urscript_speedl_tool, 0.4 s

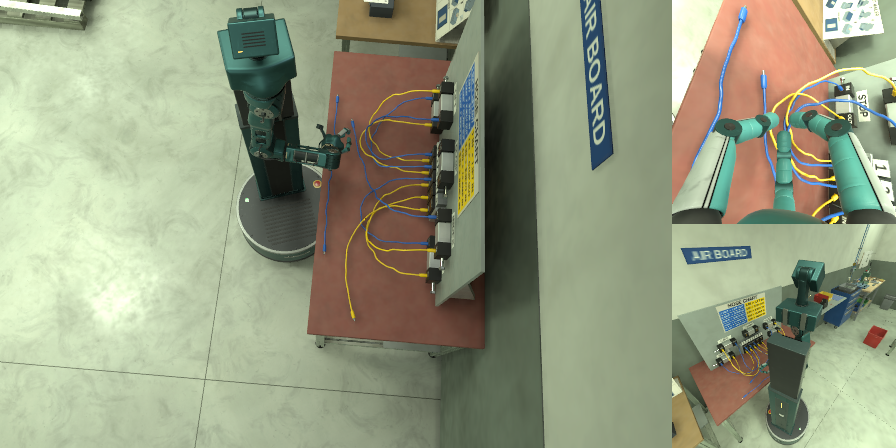R 97 2013 1023, 53 53 66, 84 -43 -33, 16, tips 0 -16 152, 14 8 152, -14 8 152. Base. Camera 2122, 3 95 30, 100 -3 0

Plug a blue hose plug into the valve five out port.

speedl(in_tool([-0.005, -0.040, 0.100, 0.51, 0.18, -0.35]), a=5)
rq_move(226)
set_thumb([0.000, 0.000, 0.000])
set_index([0.000, 0.000, 0.000])
set_middle([0.000, 0.000, 0.000])
set_base([0.000, 0.000, 0.000])
